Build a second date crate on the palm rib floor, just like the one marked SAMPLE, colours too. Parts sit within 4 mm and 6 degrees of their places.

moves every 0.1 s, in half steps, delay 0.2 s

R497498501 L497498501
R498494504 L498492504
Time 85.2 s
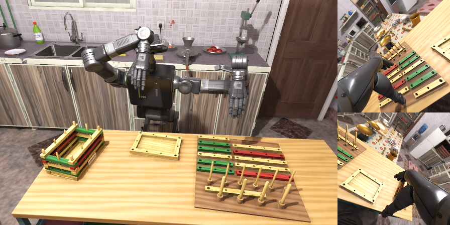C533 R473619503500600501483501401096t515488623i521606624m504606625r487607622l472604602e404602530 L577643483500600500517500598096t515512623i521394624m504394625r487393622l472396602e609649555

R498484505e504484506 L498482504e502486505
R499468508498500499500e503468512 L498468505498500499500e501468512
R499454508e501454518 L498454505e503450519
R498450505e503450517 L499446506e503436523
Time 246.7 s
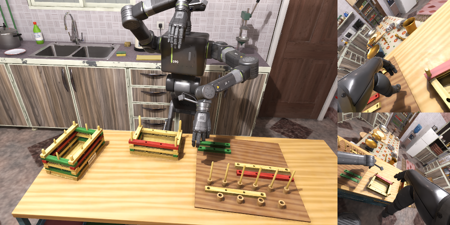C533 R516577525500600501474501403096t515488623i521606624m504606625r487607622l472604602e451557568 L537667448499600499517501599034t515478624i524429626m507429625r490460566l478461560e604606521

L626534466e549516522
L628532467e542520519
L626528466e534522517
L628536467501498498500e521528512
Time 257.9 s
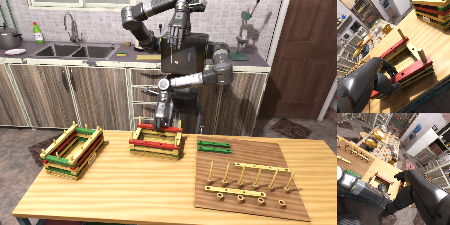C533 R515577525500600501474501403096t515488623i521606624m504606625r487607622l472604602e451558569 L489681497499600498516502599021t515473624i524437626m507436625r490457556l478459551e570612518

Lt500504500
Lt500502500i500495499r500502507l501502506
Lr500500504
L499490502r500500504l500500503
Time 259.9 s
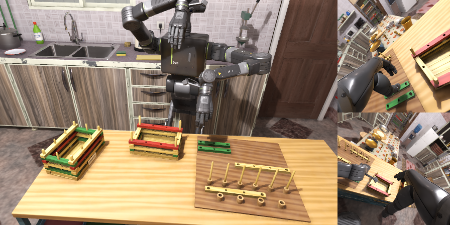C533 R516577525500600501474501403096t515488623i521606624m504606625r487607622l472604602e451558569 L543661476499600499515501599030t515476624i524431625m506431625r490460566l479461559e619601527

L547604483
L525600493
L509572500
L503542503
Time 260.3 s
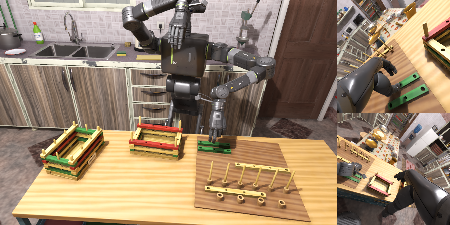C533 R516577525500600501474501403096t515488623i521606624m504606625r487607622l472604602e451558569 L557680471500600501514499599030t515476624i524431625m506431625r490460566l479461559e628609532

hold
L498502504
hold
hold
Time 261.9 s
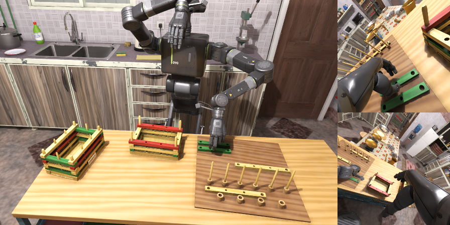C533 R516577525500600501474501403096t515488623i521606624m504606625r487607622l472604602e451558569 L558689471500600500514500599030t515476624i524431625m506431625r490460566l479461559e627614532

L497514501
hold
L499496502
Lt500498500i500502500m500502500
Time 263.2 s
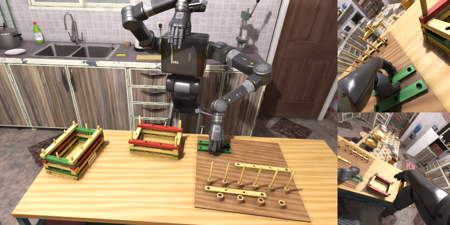C533 R516577525500600501474501403096t515488623i521606624m504606625r487607622l472604602e451558569 L558696471500600500514500599020t515472625i524437625m506437625r490460566l479461559e626617531

Lt501491498r500500497l501500497
Li499506499r500500497
L499482502l501499498
L499452502r500500497l500500498
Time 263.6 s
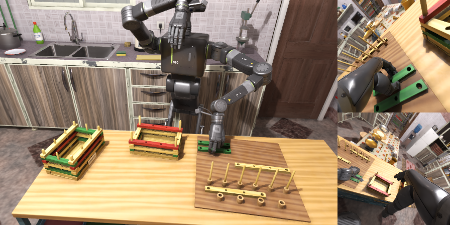C533 R516577525500600501474501403096t515488623i521606624m504606625r487607622l472604602e451558569 L558696471500600500514500599018t515470624i523436625m507437625r490460562l479461556e626617531

L495414502
L489386506t501490497r500499497l500500498e511446505
L473374508500502500500
L454378510500506500500
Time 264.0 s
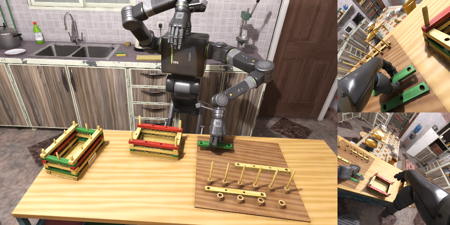C533 R516577525500600501474501403096t515488623i521606624m504606625r487607622l472604602e451558569 L558685471500600500514500599018t515470624i523437626m507437625r490460559l479461554e627614532

L437402514500518500500i500505498r500499498l500499499
L427430516500538500500
L423458516500550500500
L416470517500554500500r499499499l500499499e465486480
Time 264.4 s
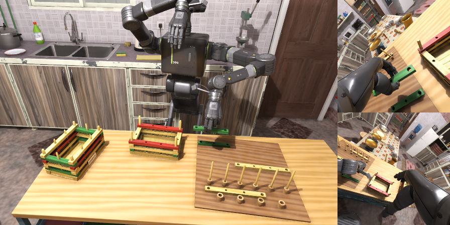C533 R515577525500600501474501403096t515488623i521606624m504606625r487607622l472604602e451558569 L548663473499600500522500597018t515470624i524437625m507437625r490459557l479460552e626604531

Re500500500 L406480520499556502500e456488476
L394488521499556502500e445496471
Re503508499 L391500524499554502500e437506470
L387494522499554502500e430506471
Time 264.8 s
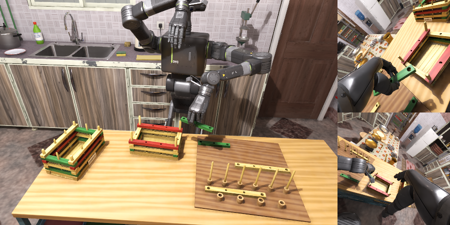C533 R516577525500600501474501403096t515488623i521606624m504606625r487607622l472604602e451557569 L530658476499600500558501582018t515470624i524437625m507437625r490458556l478458551e619601527

L389506523499554502500e423514470
L388498520499554502500
L387500522499556502500
L387502524497556501500
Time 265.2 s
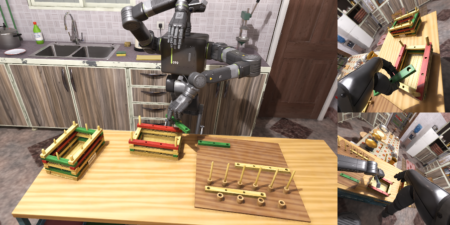C533 R515577525500600501474501403096t515488623i521606624m504606625r487607622l472604602e451558569 L508658480498600501584501554018t515470624i524437625m507437625r490458556l478458551e604602521

L388502525497554503500
L387500524499556502500
L389500523499554502500e370530506
L390500521497554501500e361520522
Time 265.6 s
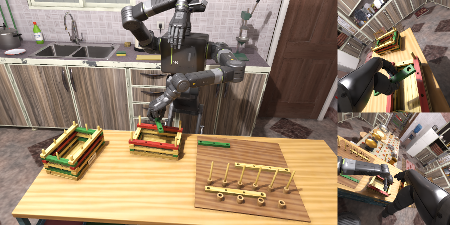C533 R515577525500600501474501403096t515488623i521606624m504606625r487607622l472604602e451558569 L485659485498600501598502518018t515470624i524437625m507437625r490458556l478458551e584608517

L406504520497546503500e370514528
L434512515497532501500
L466514507497518501500
L489506504
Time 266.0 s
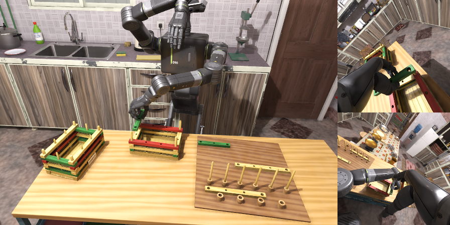C533 R515577525500600501474501403096t515488623i521606624m504606625r487607622l472604602e451558569 L464660489497600502599503484018t515470624i524437625m507437625r490458556l478458551e557613521

L502500501
hold
hold
hold
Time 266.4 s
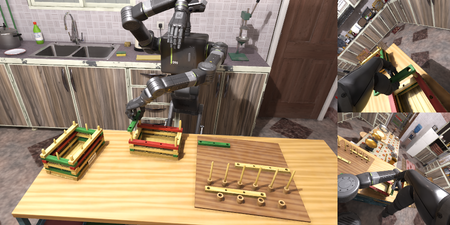C533 R515577525500600501474501403096t515488623i521606624m504606625r487607622l472604602e451558569 L461662489497600501598503478018t515470624i524437625m507437625r490458556l478458551e550614523

hold
hold
L503500503
hold
hold
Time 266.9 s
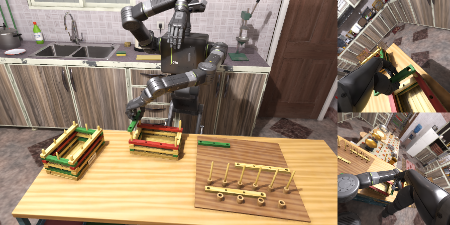C533 R515577525501600501474501403096t515488623i521606624m504606625r487607622l472604602e451558569 L461662489497600501598503479018t515470624i524437625m507437625r490458556l478458551e550614523

hold
L499498502499498502500
L497500501497498503500
L499504502
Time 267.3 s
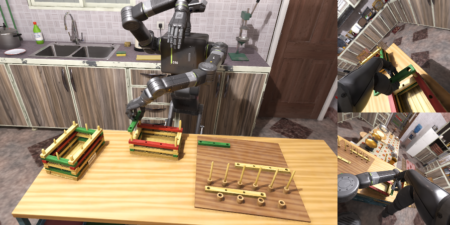C533 R515577525501600501474501403096t515488623i521606624m504606625r487607622l472604602e451558569 L461662489497600501598503479018t515470624i524437625m507437625r490458556l478458551e550614523

L501504503
hold
hold
hold
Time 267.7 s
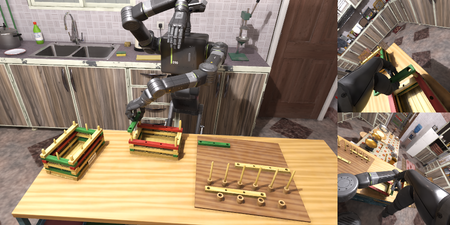C533 R515577525501600501474501403096t515488623i521606624m504606625r487607622l472604602e451558569 L461663489496600499598504479018t515470624i524437625m507437625r490458556l478458551e551615523

L501506503
L501512503
L501510503
L502502501498498499500
hold
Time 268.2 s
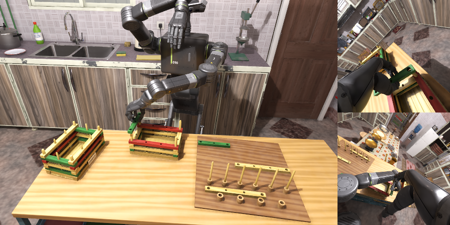C533 R515577525501600501474501403096t515488623i521606624m504606625r487607622l472604602e451558569 L461665489496600499598504479018t515470624i524437625m507437625r490458556l478458551e551616523

L501498503500500500500
L501496503
hold
hold
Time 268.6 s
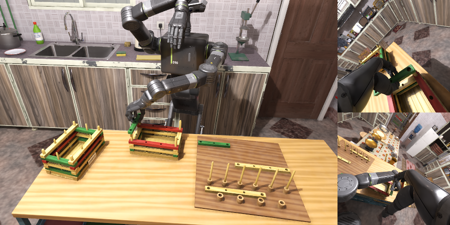C533 R515577525501600501474501403096t515488623i521606624m504606625r487607622l472604602e451558569 L461665489496600499598503480018t515470624i524437625m507437625r490458556l478458551e551616523

L503516503500498500500t501491498m499506498r500499500
L503536503
L503550503
L502548501
L501538503
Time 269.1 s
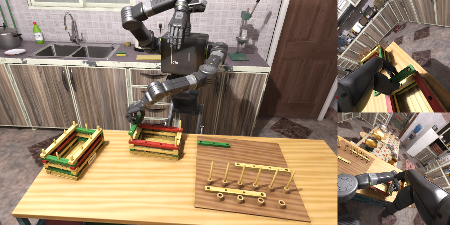C533 R515577525501600501474501403096t515488623i521606624m504606625r487607622l472604602e451558569 L461669489496600499598503481018t515470624i524437625m506438625r490457556l478458551e552618523

L501524503
L501510503
L501502503
hold
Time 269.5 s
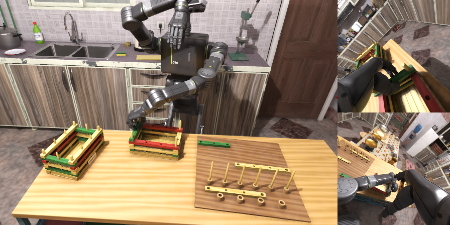C533 R515577525501600501474501403096t515488623i521606624m504606625r487607622l472604602e451558569 L461677489496600499598503481018t515470624i524437625m506438625r490457556l478458551e551623524

hold
Lt501492498i499503499m500503498
Lt500497500i500501500m500501500
Lt500501500i500499500m500499500
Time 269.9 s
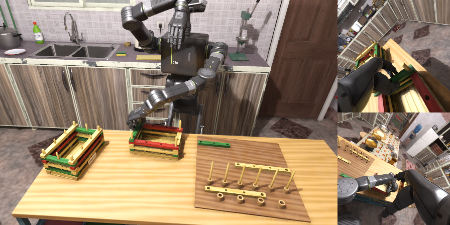C533 R515577525500600501474501403096t515488623i521606624m504606625r487607622l472604602e451558569 L461678489496600499598503481018t515470624i524437625m506438625r490457556l478458551e550623524

Lt500501500i500499500m500499500
Lt500502500i500498500m500498500
Lt500502500i500497500m500498500
Lt500506500i500494500m500493500r500501501l500501501
Lt500505500r500501502
Lr500502506l501502505
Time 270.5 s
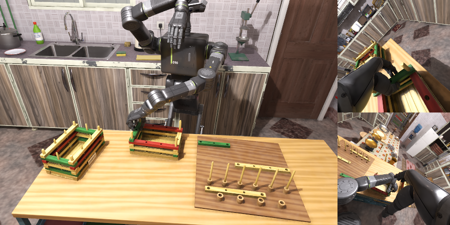C533 R515577525501600501474501403096t515488623i521606624m504606625r487607622l472604602e451558569 L461678489496600499598503481023t515473624i524435625m506435625r490457556l478458551e550624524

Li500498500r500501504l501501504
L501494503r500502504l501502504
L502484501r500502503l500500504
L504468502r500501503
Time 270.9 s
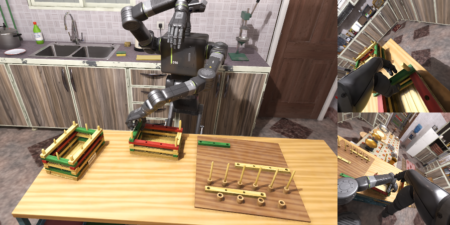C533 R515577525501600501474501403096t515488623i521606624m504606625r487607622l472604602e451558569 L461678489496600499598503481033t515477624i524429625m506429625r490459561l478460555e551624524

L506446501l501500502
L514430502502498501500r500499502l501500501e524460486
L538424499502486501500
L563430497500472500500
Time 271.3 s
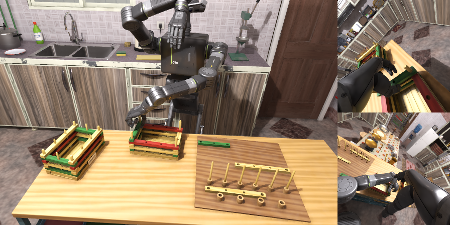C533 R515577525501600501474501403096t515488623i521606624m504606625r487607622l472604602e451558569 L462672489496600499598503480034t515478624i524429625m506429625r490461564l478461559e552621523

L588450495500458500500
L602474497503450499500
L615490496503444499500e633460496
L615496496503444499500e624456507
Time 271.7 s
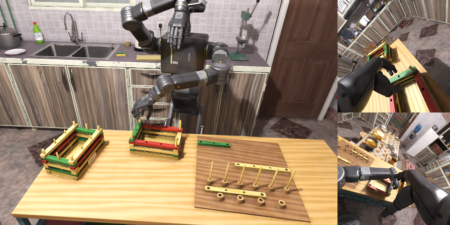C533 R515577525501600501474501403096t515488623i521606624m504606625r487607622l472604602e451558569 L472659488496600498600504498034t515478624i524429625m506429625r490460566l479461559e569612518

L618498495503444499500e614458515
L617500497503444499500e604466522
L618498495503444499500
L615498496503444499500
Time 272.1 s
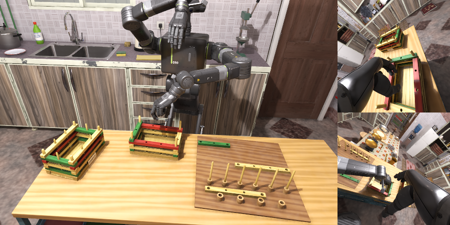C533 R516577525500600501474501403096t515488623i521606624m504606625r487607622l472604602e451558569 L496658487497600498593503536034t515478624i524429625m506429625r490460566l479461559e595603519

L616498495503444499500
L618498495503444497500
L614502496503444497500e571498538
L607508495503444497500e563500536
